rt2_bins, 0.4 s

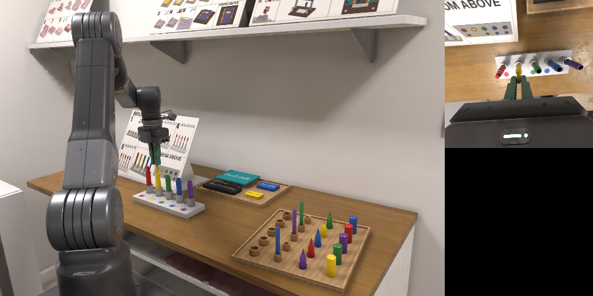R 521 339 152, 0 0 -100, 0 -100 0, 9. Base. Camera -267 -615 529, 74 61 -27, 63 -78 -4

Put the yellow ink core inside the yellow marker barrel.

0 128 128 120 128 128 128 240 128 128 128
